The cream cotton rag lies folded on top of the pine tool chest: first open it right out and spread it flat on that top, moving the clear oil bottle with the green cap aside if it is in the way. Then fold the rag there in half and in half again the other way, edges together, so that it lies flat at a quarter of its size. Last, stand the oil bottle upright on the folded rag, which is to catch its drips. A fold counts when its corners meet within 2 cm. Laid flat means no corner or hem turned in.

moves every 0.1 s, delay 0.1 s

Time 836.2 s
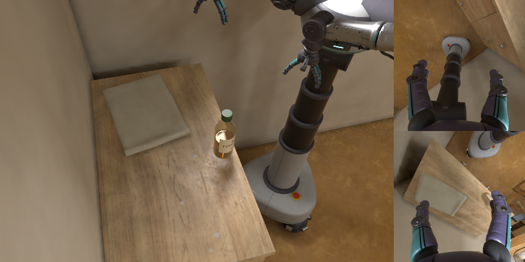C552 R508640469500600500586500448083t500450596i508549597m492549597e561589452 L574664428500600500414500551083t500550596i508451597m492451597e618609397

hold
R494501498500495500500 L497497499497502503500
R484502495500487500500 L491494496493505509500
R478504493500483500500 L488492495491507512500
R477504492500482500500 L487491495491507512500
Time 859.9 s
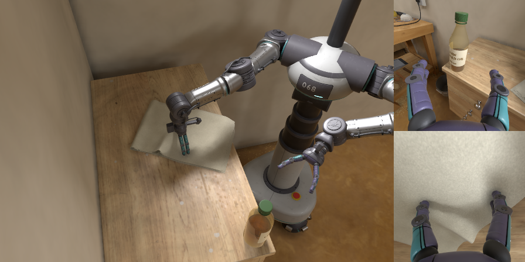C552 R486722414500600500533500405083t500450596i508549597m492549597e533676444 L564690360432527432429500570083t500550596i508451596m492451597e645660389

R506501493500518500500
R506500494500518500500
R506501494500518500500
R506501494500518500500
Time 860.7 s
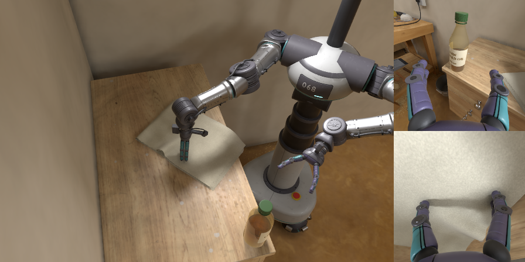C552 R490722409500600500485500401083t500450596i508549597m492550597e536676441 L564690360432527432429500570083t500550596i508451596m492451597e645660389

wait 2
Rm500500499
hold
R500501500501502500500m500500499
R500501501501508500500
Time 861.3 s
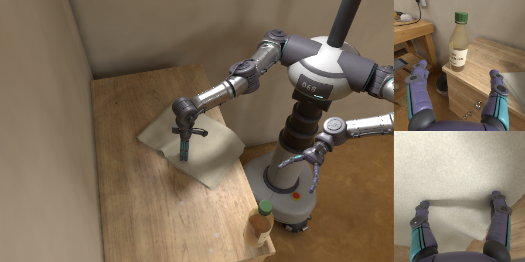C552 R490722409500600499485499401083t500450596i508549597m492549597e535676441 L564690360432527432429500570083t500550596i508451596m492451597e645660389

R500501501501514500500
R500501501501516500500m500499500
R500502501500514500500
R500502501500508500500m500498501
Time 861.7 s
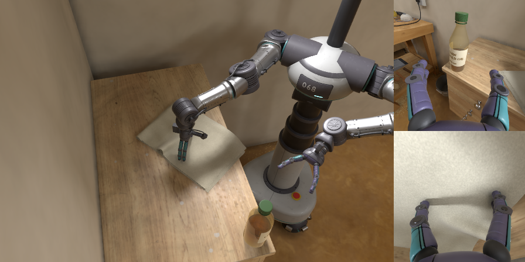C552 R490723409500600500468500405083t500450596i508549597m492551596e535677441 L564690360432527432429500570083t500550596i508451596m492451597e645660389

Rm500497501
hold
Rm500497501
R499498501t500503500i500497500m500494501
R499489501t500506500i500494500m500492501
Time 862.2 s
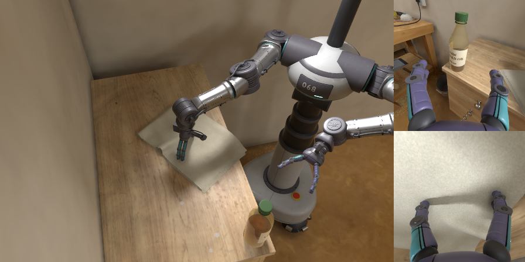C552 R490723409500600500461500408083t500450596i508550597m492550596e536677441 L564690360432527432429500570083t500550596i508451596m492451597e645660389

R501481500t500509500i500491500m500490501
R505479497500496500500t500510500i500490500m500490500
R508483494500491500500t500509500i500489500m500489500
R512488492500488500500t500508500i500489500m500489500
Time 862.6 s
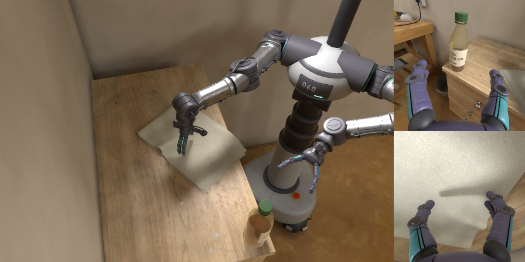C552 R491716409500600500464500407069t500460596i508540597m492539597e536674442 L564690360432527432429500570083t500550596i508451596m492451597e645660389

R515492490500485500500t500506500i500489500m500489500
R517494488500483500500t500505500i500489500m500488500
R518494488500482500500t500505500i500490500m500495500
R518494488500483500500t500507500i500495500m500495500
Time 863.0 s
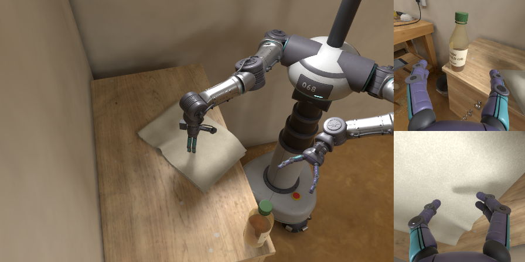C552 R497712404500600500485500401048t500468596i508527597m492526597e540671440 L564690360432527432429500570083t500550596i508451596m492451597e645660389

R517494488500483500500t500508500i500496500m500496500
R517494488500483500500t500501500m500498500
R517494488500483500500t500513497i500487497m500487497
R518494488500482499500t500502500i500499500m500499500
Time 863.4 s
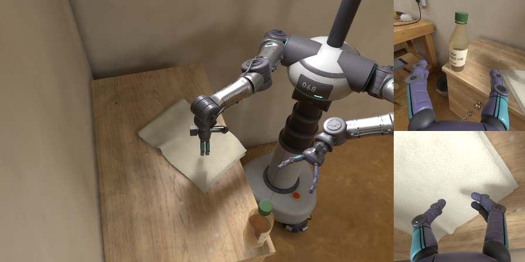C552 R505710399500600500511501401035t500475596i508521597m492521597e544670438 L564690360432527432429500570083t500550596i508451596m492451597e645660389

R518494488500482499500t500502500i500502500
R517494488500483500500
R517495488500483500500
R517495488500483500500
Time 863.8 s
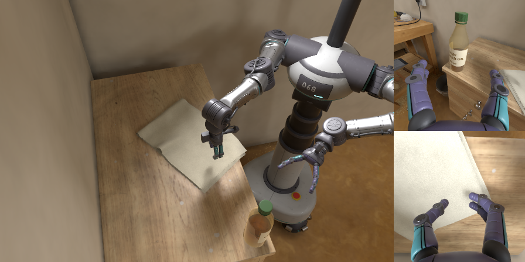C552 R513707393500600501538501407029t500479596i508519596m492519597e546670437 L564690360432527432429500570083t500550596i508451596m492451597e645660389

R516497489500484500500e486509504
R512504492500487500500e498506501
R508512494500491500500e510504496
R506520496500495500500e514503493
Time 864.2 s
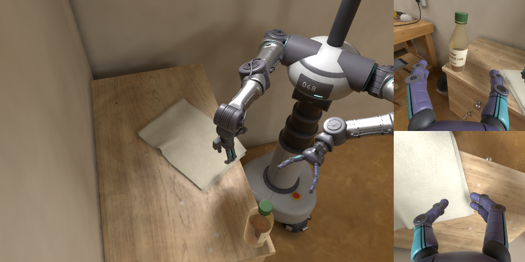C552 R519707389500600501559501419030t500479596i508520596m492520597e543673438 L564690360432527432429500570083t500550596i508451596m492451597e645659389

R502522498
R501513500
R500504501500500500500
hold
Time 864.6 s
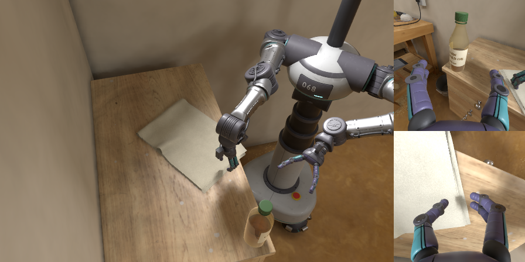C552 R521714387500600501562501422030t500479596i508520596m492520597e548674436 L564690360432527432429500570083t500550596i508451596m492451597e645659389

hold
R498505506499497500500
R496510513499494500500
R497512515499494500500
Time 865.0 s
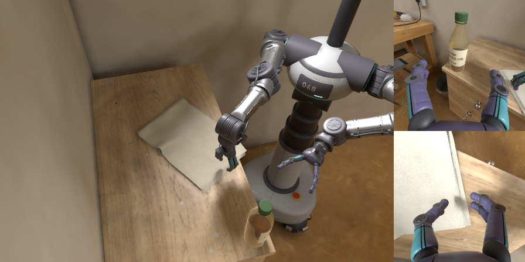C552 R520716389500600500564500423030t500479596i508520596m492520597e551673435 L564690360432527432429500570083t500550596i508451596m492451597e645659389

R497512512500495500500e508492500
R498511507e500494501
R500510503e499499500
R501506501
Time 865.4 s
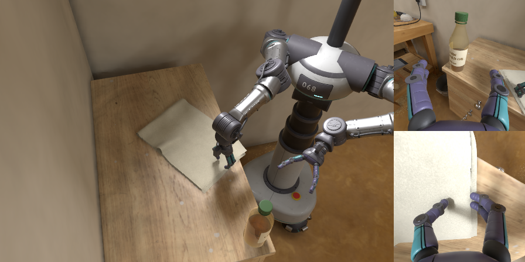C552 R519721394500600500569500428030t500479596i508520596m492520597e556669435 L564690360432527432429500570083t500550596i508451596m492451597e645659389

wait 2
Rt500502500i500499500m500498500
Rt500505500i500496500m500495500
hold
Rt500505500i500496500m500495500
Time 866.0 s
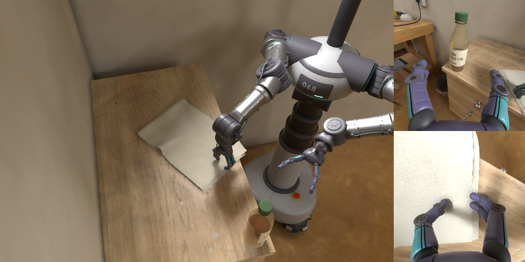C552 R519722394500600500569500428028t500480596i508519596m492519597e556669435 L564690360432527432429500570083t500550596i508451596m492451597e645659389

Rt500505500i500496500m500495500
Rt500505500i500496500m500495500
Rt500506500i500496500m500495500
Rt500506500i500496500m500495500
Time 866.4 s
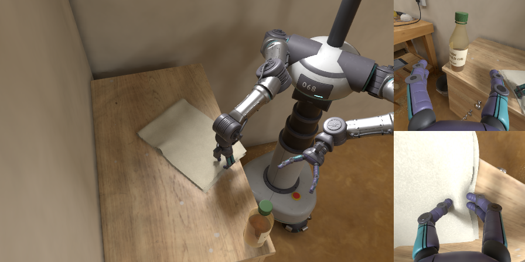C552 R519722394500600500569500428019t500485596i508515596m492515597e556669435 L564690360432527432429500570083t500550596i508451596m492451597e645659389

Rt500506500i500496501m500495500
Rt500507499i500496500m500494499
Rt500507499i500495500m500494500
Rt500503499i500493500m500494500
Rm500494500
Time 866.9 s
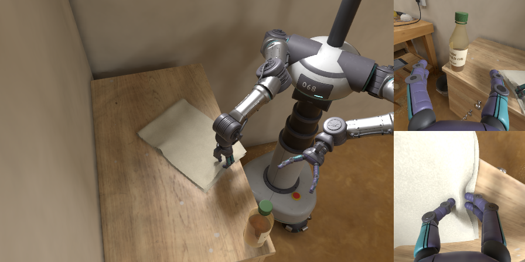C552 R519722394500600500569500428012t500489597i508512597m492512597e556669435 L564690360432527432429500570083t500550596i508451596m492451597e645659389

Ri500493499m500493499
Ri500492499m500492499
Ri500492499m500492499
Ri500493499m500492499
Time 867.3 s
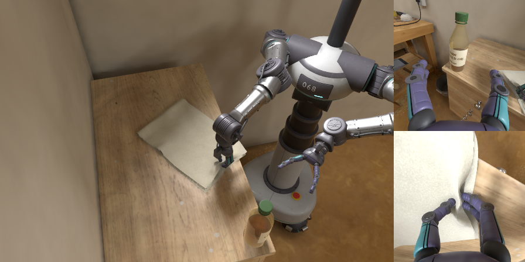C552 R519722394500600500569500428007t500489597i508507598m492508598e556669435 L564690360432527432429500570083t500550596i508451596m492451597e645659389

Ri500493499m500492499
Rt500502499i500496499m500495499
Rt500514494i500489494m500489494
Rt500524486i500482488m500482488
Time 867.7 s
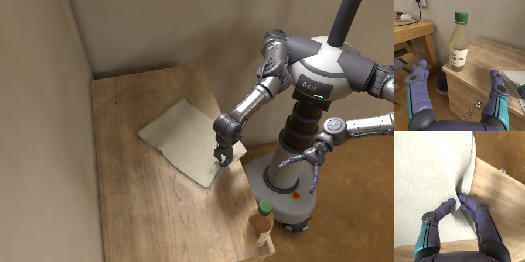C552 R519722394500600500569500428002t500490596i508502598m492503598e556669435 L564690360432527432429500570083t500550596i508451596m492451597e645659389

Rt500528478i500478483m500478483
Rt500527479i500478484m500479484
Rt500526480
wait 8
R499499500
R495492504
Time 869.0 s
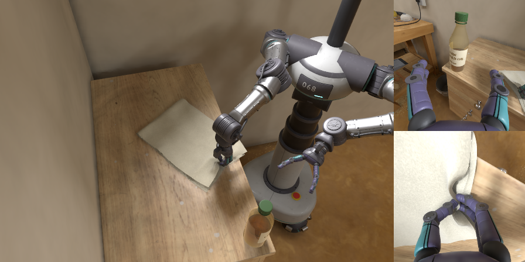C552 R519722394500600500569500428000t500493595i508501596m492500596e556669435 L564690360432527432429500570083t500550596i508451596m492451597e645659389

R491485509e495486505
R490482511
R490481511
R489481511
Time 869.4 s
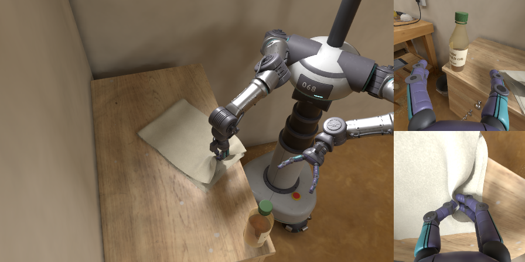C552 R516717397500600500569500428000t500494595i508501596m492500596e554665436 L564690360432527432429500570083t500550596i508451596m492451597e645659389

R490482510
R494489507
hold
hold
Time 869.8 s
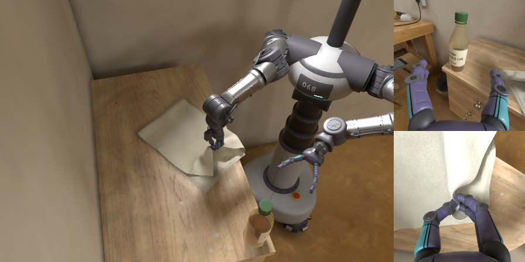C552 R512710401500600500569500428000t500494595i508501596m492500596e553661438 L564690360432527432429500570083t500550596i508451596m492451597e645659389

hold
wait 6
R505507495
R511514489
R513517487
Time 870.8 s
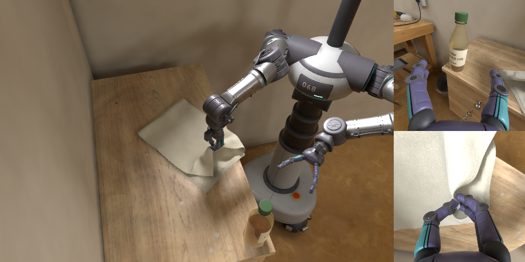C552 R513711400500600500569500428000t500494595i508501596m492500596e553662438 L564690360432527432429500570083t500550596i508451596m492451597e645659389

R512517488
R509517492
R505516495
R502509498
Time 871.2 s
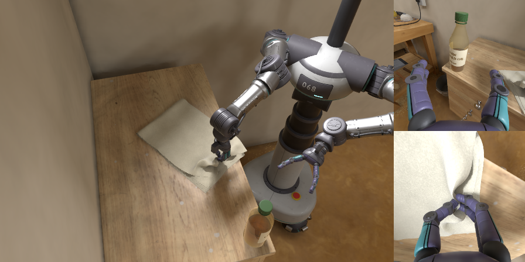C552 R518719395500600500569500428000t500494595i508501596m492500596e555667435 L564690360432527432429500570083t500550596i508451596m492451597e645659389

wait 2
R500500500m500480485
Rt500520485i500484489m500485489
Rt500504496i500502498m500503498
Rt500485501i500520501m500521501
Rt500480502i500523501m500523501
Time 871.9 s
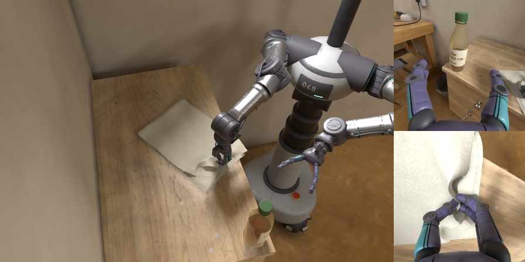C552 R518722394500600500569500428000t500494594i508502596m492501596e555668435 L564690360432527432429500570083t500550596i508451596m492451597e645659389

Rt500480502i500522501m500523501
Rt500490501i500512500m500512500
Rt500497500i500505500m500505500
Ri500501500m500501500
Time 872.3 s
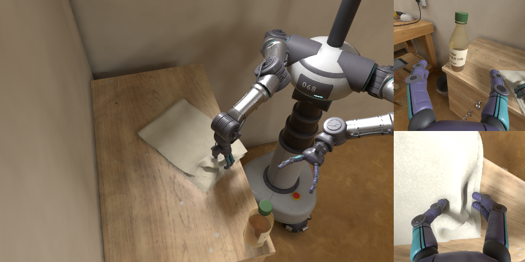C552 R518722394500600500569500428039t500474596i508524597m492525597e555668435 L564690360432527432429500570083t500550596i508451596m492451597e645659389

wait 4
R500497501
R499493502500499500500
R498490502
R498490503
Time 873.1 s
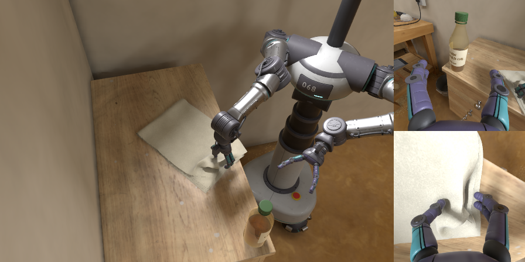C552 R518720395500600500570500428040t500474596i508526597m492526597e555667435 L564690360432527432429500570083t500550596i508451596m492451597e645659389

R497490505
R495490506
R496493504
R498497502
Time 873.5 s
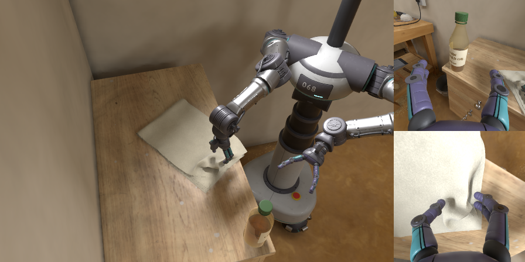C552 R517716397500600500570500428040t500474596i508526597m492526597e555665436 L564690360432527432429500570083t500550596i508451596m492451597e645659389

hold
hold
R500510500
R500519500500501500500
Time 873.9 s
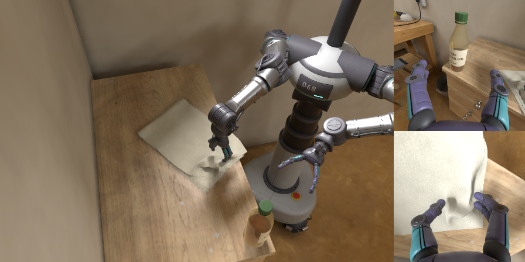C552 R516716397500600500570500428040t500474596i508526597m492526597e555664436 L564690360432527432429500570083t500550596i508451596m492451597e645659389

R500518501
R500512501
R500506500
hold
